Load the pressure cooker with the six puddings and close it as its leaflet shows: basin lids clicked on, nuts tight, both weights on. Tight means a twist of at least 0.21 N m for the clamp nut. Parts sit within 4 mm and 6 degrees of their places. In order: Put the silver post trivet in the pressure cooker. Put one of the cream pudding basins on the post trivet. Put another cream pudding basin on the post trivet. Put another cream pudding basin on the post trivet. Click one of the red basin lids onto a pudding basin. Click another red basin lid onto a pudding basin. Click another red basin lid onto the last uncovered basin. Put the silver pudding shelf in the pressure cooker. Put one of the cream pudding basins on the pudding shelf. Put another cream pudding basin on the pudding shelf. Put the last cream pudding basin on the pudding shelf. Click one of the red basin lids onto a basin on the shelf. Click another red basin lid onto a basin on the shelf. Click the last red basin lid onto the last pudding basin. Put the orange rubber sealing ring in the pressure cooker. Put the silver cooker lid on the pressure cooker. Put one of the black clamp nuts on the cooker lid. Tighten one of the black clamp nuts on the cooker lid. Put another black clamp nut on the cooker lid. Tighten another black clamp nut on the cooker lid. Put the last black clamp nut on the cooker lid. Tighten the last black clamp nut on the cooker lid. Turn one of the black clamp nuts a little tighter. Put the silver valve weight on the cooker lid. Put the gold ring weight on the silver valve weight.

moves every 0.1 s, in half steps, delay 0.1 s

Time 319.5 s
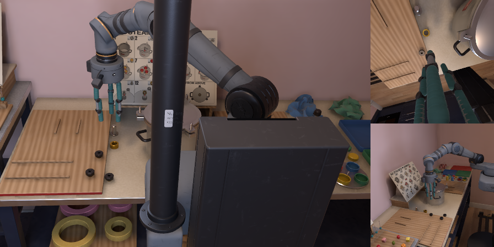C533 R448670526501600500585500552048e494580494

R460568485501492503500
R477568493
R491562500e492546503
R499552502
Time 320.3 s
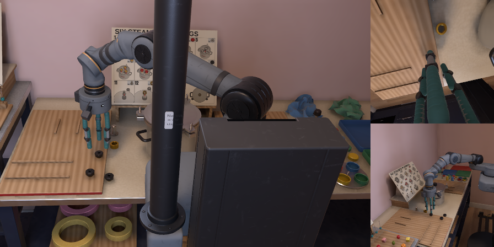C533 R439694523500600500582500557048e485596495

hold
hold
R500514500
R500528500500500500492
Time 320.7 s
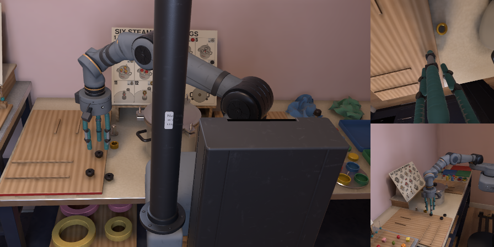C533 R439695523500600500582500557048e485596495

R500534500
R499532502500500500500
R500530500
R498522499
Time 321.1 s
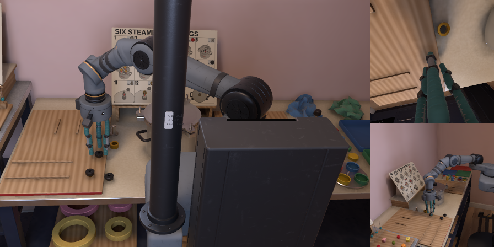C533 R440702523500600500582500557040e484601495

R501512498
hold
hold
hold
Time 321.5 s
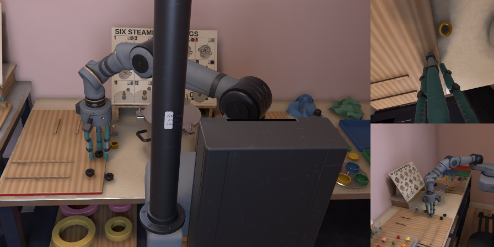C533 R440705522500600500582500557040e484603495

R497500501
hold
hold
hold
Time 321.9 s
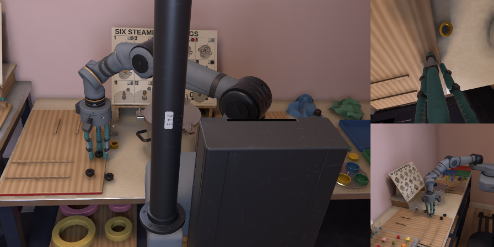C533 R439705522500600500582500557040e484603495

R500500500500500500483
hold
hold
hold
hold
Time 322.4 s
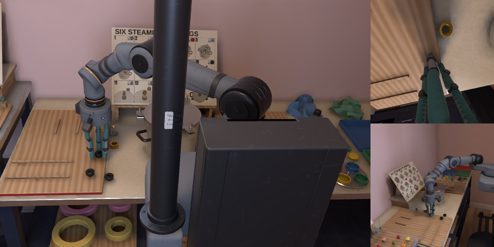C533 R439705523500600500582500557029e484603495

hold
R500500500500500500495
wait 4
R499482502
R499464502
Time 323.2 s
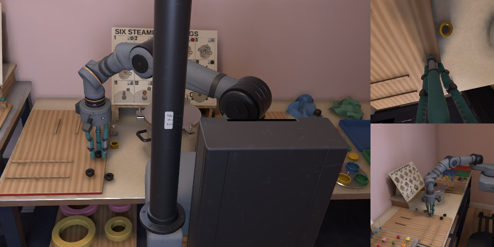C533 R439705522500600500582500557028e484603495

R500452500
R502446501
R507438503
R510430507
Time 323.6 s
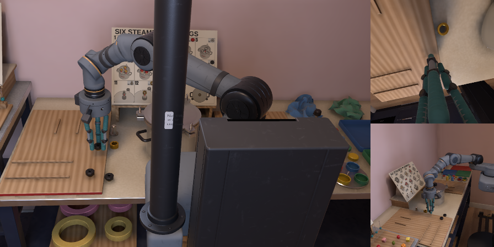C533 R439695523499600500582500557028e485596495

R512422508
R514416509
R514414507e520454496
R515416505
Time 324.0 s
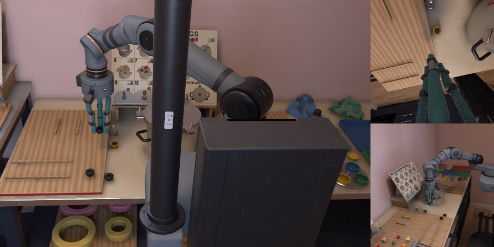C533 R442678525499600500582501557028e489585494

R519416507
R523418511
R538426518
R555440524
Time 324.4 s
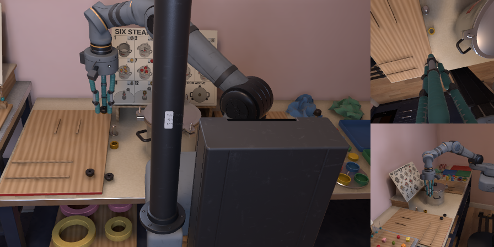C533 R446659526499600500582501557028e494574493

R569462533
R573480537
R570492538
R563496535
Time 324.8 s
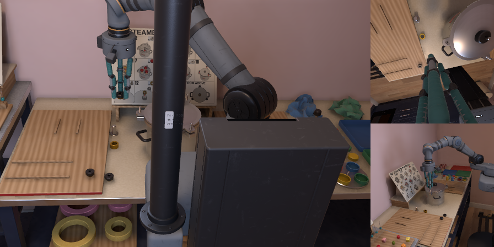C533 R460650533499600500582500557028e505568494

R553502528
R543508521
R524516509
R507520503e505514504
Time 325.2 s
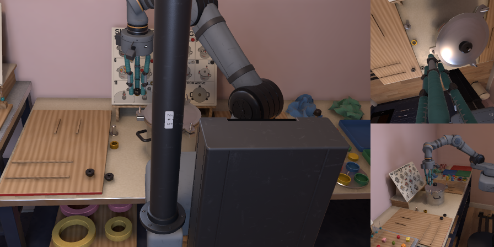C533 R472650539500600500582500557028e513566497

R500514500
hold
R500500500
hold
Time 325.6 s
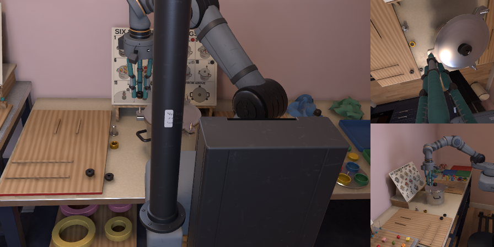C533 R473653539500600500582500557028e513568497

R500502500
R500510500
R503520499
R501524498
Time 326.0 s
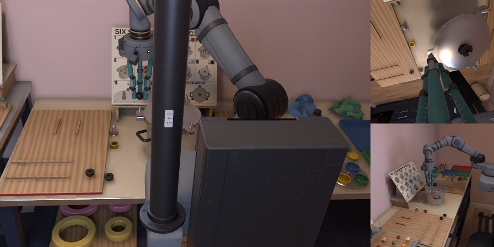C533 R473654539500600500582500557028e513568497

R501524498
R501520498
R501516498
hold
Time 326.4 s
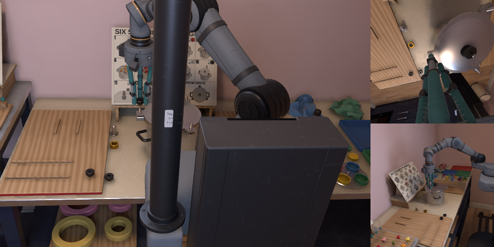C533 R474659539500600500582500557028e513570498

R502502501
hold
hold
hold
R498502499
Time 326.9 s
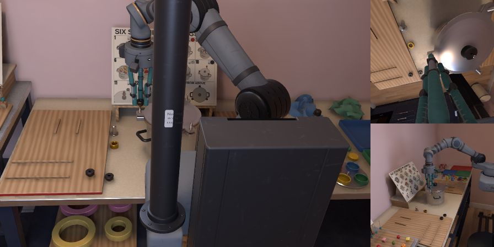C533 R474660539500600500582500557028e513571498

R498504499
R499504502
R499504502
R500504500
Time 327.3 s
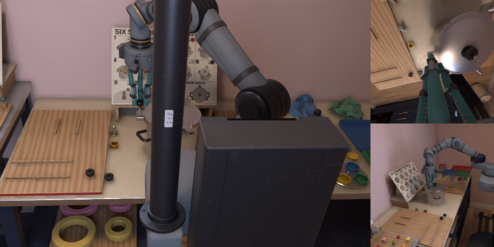C533 R474661539500600500582500557028e513571498

R500504500
R500504500
hold
R500502500
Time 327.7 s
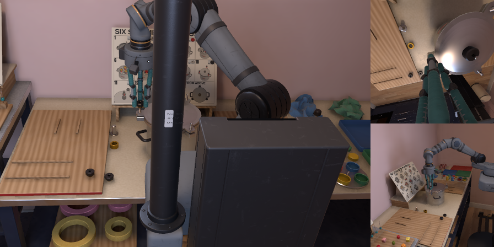C533 R474662539500600500582500557028e513572498

R500504500
R500504500
R500504500
hold
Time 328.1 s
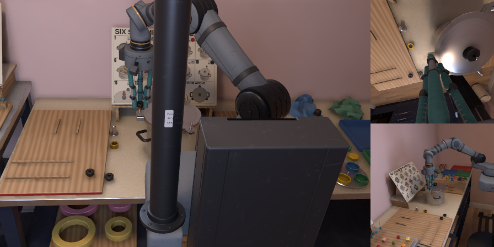C533 R474663539500600500582500557028e513572498

R501502498
R501502498
R500504500
hold
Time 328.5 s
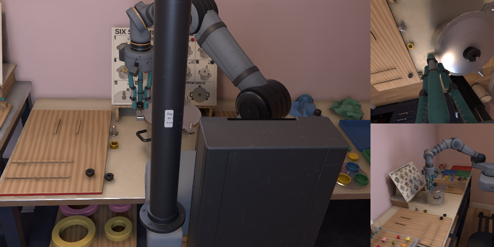C533 R474663539500600500582500557028e513572498

R500504500
hold
R500504500
hold
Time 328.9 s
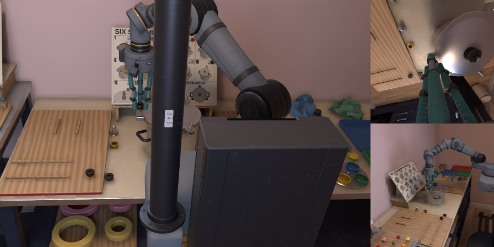C533 R474664539500600500582500557028e513572498

R500504500
hold
R500504500
hold
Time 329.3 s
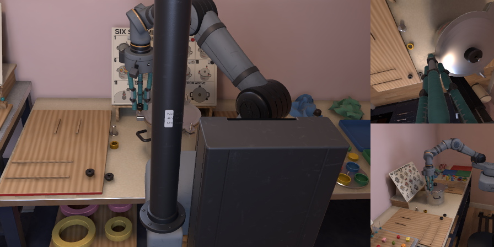C533 R474665539500600500582500557028e513573498

R500502500
R502502501
R502504501
hold
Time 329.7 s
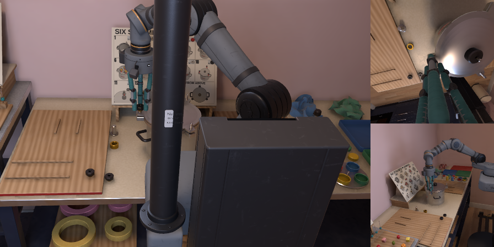C533 R474665539500600500582500557028e513573499

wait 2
R500500500
R500502500
R501504498
R501504498
R501504498
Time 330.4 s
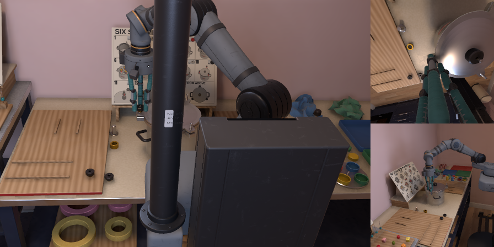C533 R474666539500600500582500557028e513573499

hold
R500500500
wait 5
R501500498500500500490
hold
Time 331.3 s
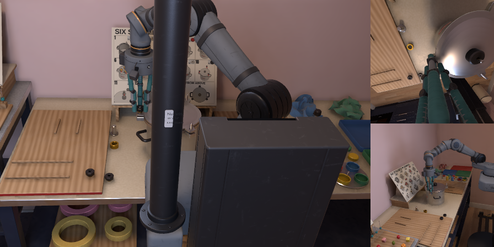C533 R474666539500600500582500557028e513574499

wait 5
R500500500
hold
hold
hold
hold
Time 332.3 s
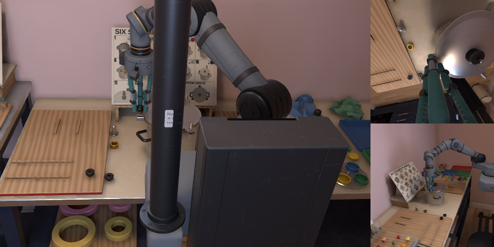C533 R474666539500600500582500557028e513574499

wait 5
R500500500500508500500
R500500500500520500500
R500500500500526500500
R500500500500530500500
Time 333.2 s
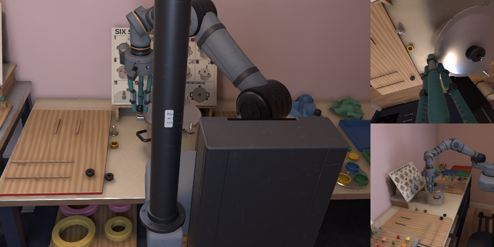C533 R474666539500600500588500548028e513574499

R500500500500530500500
R500500500500530500500
R500500500500530500500
R500500500500530500500
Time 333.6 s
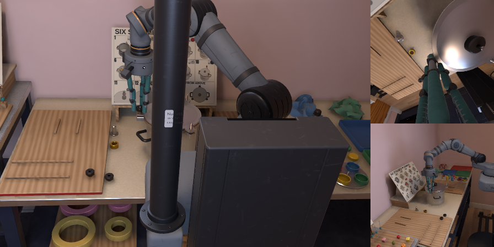C533 R474666539500600500596500527028e513574499

R500500500500530500500
R500500500500530500500
R500500500500530500500
R500500500500530500500
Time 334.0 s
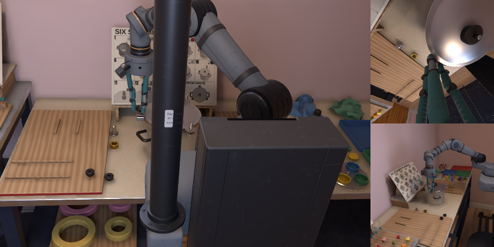C533 R474666539500600500600500504028e513574499

R500500500500530500500
R500500500500530500500
R500500500500530500500
R500500500500530500500
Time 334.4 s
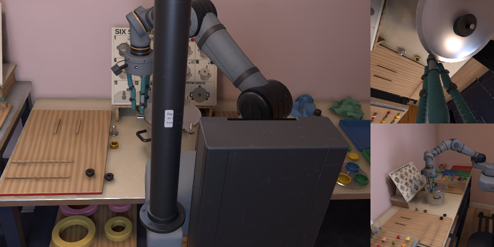C533 R474666539500600500598500480028e513574499

R500500500500530500500
R500500500500530500500
R500500500500522500500
hold
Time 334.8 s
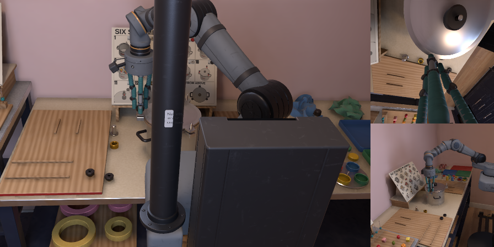C533 R474666539500600500591500459028e513574499

R500500500500502500500
hold
hold
R500500500500516500500
R500500500500542500500
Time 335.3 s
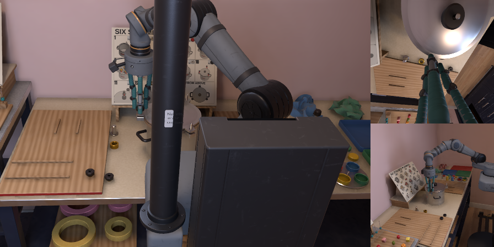C533 R474666539500600500590500457028e513575499

R500500500500560500500
R500500500500566500500
R500500500500566500500
R500500500500566500500
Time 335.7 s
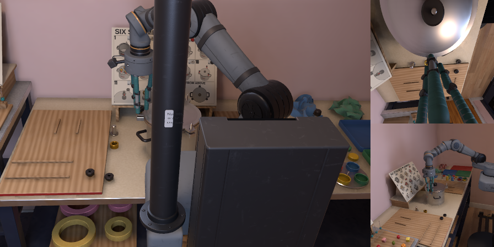C533 R474667539500600500566500425028e513575499

R500500500500566500500
R500500500500566500500
R500500500500566500500
R500500500500566500500
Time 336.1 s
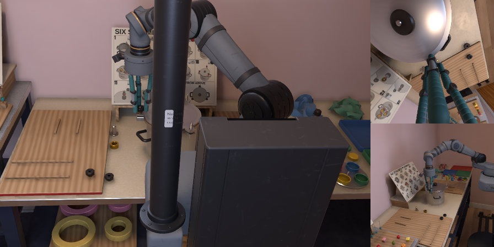C533 R474667539500600500521500402028e513575499

R500500500500566500500
R500500500500566500500
R500500500500566500500
R500500500500566500500
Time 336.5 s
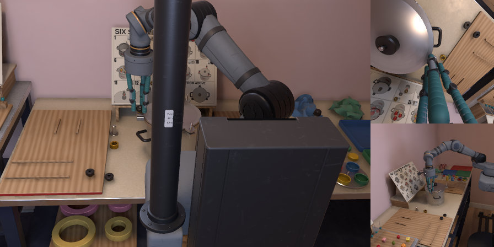C533 R474667539500600500470500405028e513576499

R500500500500566500500
R500500500500552500500
R500500500500524500500
hold
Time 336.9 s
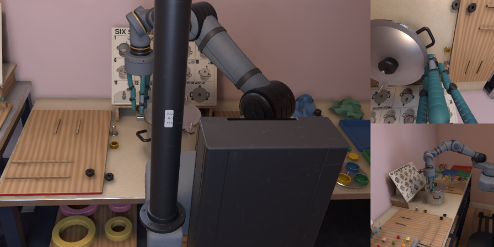C533 R474667539500600500430500428028e513577498

hold
R500500500500500500516
hold
hold
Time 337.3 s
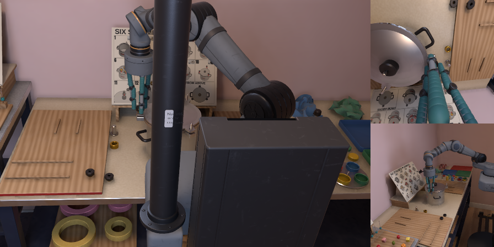C533 R474667539500600500429500430029e513577498

hold
hold
hold
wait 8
R500500500500486500500
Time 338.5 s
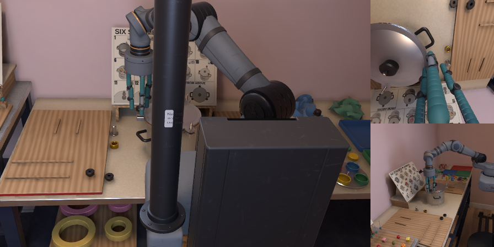C533 R474667539500600500429500430044e513577498

R500500500500462500500
R500500500500444500500
R500500500500440500500
R500500500500440500500
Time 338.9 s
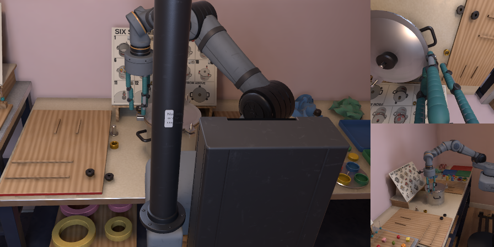C533 R474667539500600500449500414044e513576499

R500500500500440500500
R500500500500440500500
R500500500500440500500
R500500500500440500500
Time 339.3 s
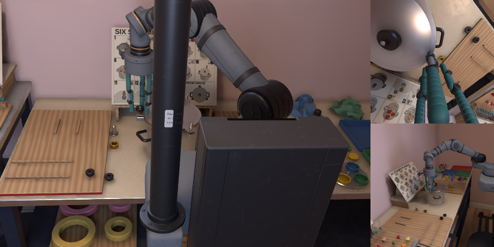C533 R474667539500600500493500400044e513575499

R500500500500440500500
R500500500500440500500
R500498500500440500500
R500498500500440500500
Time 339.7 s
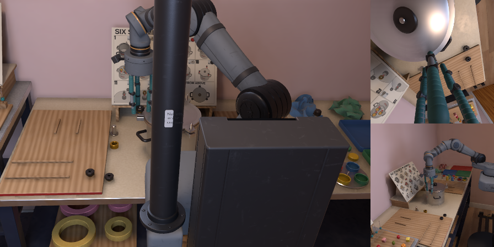C533 R474667539500600500538500408044e512574499

R500500500500440500500
R500502500500440500500
R500500500500440500500
R499500502500440500500
